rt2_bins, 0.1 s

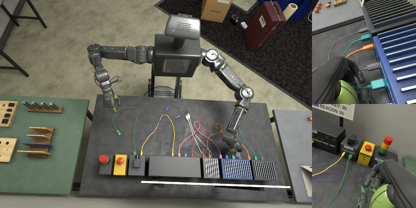R 362 -348 230, 3 38 -93, 100 -7 1, 4, tips 17 33 106, 18 61 108, 6 44 74, -10 40 66, -21 39 59. L 602 415 48, 35 -3 -94, 15 -98 9, 3, tips 18 -34 106, 18 -60 108, 6 -43 72, -10 -41 64, -22 -39 56. Base. Camera 778 -172 1258, -40 5 -92, -1 100 6

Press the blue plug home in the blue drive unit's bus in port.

0 128 128 128 128 128 128 244 128 128 128 128 128 128 128 128 128 128 128 128 128 128 128 120 123 139 132 127 124 241 128 128 128 128 128 128 128 128 128 128 128 129 128 128 129 128 128 128
